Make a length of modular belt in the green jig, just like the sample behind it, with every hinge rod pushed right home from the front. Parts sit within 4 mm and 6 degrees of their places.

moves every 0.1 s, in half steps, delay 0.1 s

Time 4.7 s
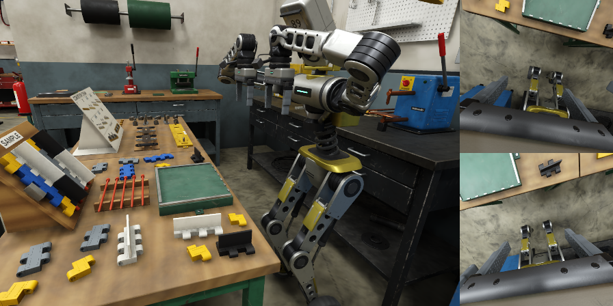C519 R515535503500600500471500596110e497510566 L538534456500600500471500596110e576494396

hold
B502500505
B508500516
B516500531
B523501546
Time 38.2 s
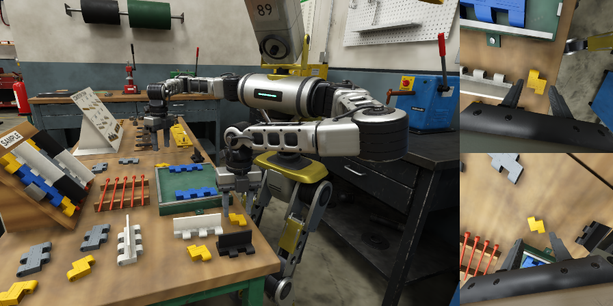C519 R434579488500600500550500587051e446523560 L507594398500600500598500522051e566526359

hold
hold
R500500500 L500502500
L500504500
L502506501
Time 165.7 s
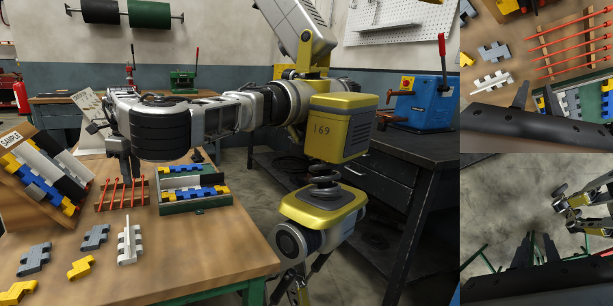C519 R563565523500600500523500403028e630524545 L433575402500600501517499599029e476522344

L454514437498466499500e512504492
L454514437499466502500
L452516437499466502500
L454524437500466500500
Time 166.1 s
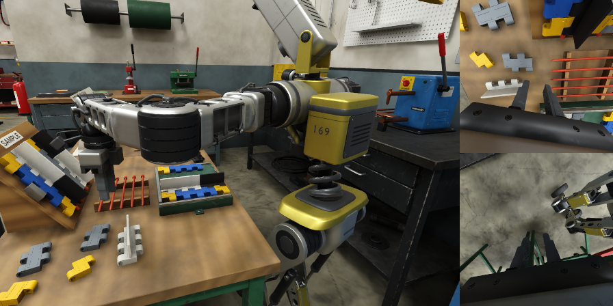C519 R563565523500600500523500403028e630524545 L423579388500600501490499599029e478522342

L458534443500470500500
L472546461497480501500e493506501
L489550482499490502500
L498540495
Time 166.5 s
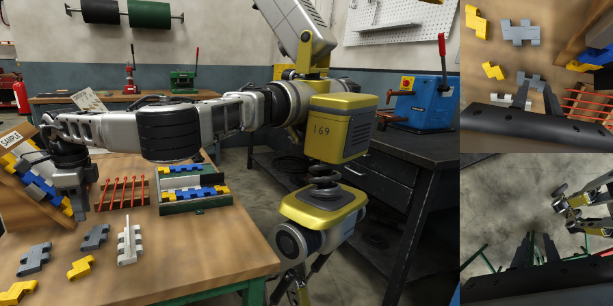C519 R563565523500600500523500403028e630524545 L415586378501600500472500596029e478523343

L502528501
L501522503
L501518503
L499512502
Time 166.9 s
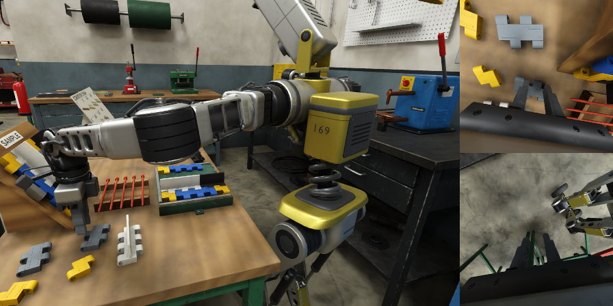C519 R563565523500600500523500403028e630524545 L415593378500600501470499596029e477523343

L499510502
L500508500
L498504499
hold
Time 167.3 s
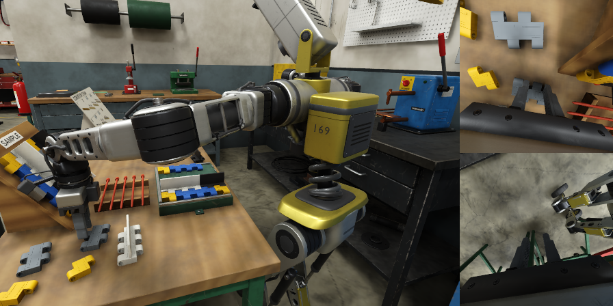C519 R563565523500600500523500403028e630524545 L415596378500600501470499596029e476523344

hold
hold
L502502501
hold
L500506500
